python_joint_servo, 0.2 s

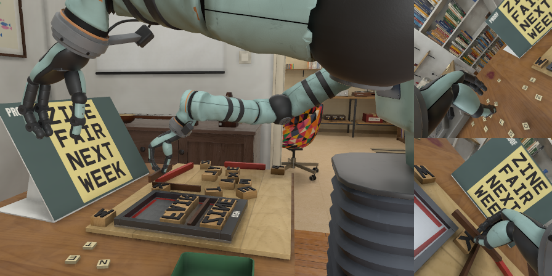R joints 60 20 -44 74 48 -86 74, 622 -48 79, 0 0 -100, 100 5 0, 3, tips 13 32 105, 18 48 105, 3 48 106. L joints 50 74 -26 97 90 -87 55, 569 375 252, 0 0 -100, -100 0 0, 34, tips 12 -16 105, 18 -63 105, 3 -63 105. Torso joints 236. Base. Camera 261 720 313, 28 -94 -17, -96 -29 0
right.servo_j([1.050, 0.349, -0.769, 1.287, 0.830, -1.507, 1.293])
right.gripper.move(0.003)
right.move_thumb(0.013, 0.032, 0.105)
right.move_index(0.018, 0.048, 0.105)
right.move_middle(0.003, 0.048, 0.106)
left.servo_j([0.878, 1.290, -0.456, 1.700, 1.579, -1.513, 0.967])
left.gripper.move(0.034)
left.move_thumb(0.012, -0.016, 0.105)
left.move_index(0.018, -0.063, 0.105)
left.move_middle(0.003, -0.063, 0.105)
torso.move(0.236)
base.move(0.000, 0.000, 0.000)

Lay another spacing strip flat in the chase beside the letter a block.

right.servo_j([1.057, 0.261, -0.790, 1.287, 0.792, -1.571, 1.377])
right.gripper.move(0.000)
right.move_thumb(0.014, 0.043, 0.101)
right.move_index(0.017, 0.040, 0.102)
right.move_middle(0.004, 0.043, 0.104)
left.gripper.move(0.035)
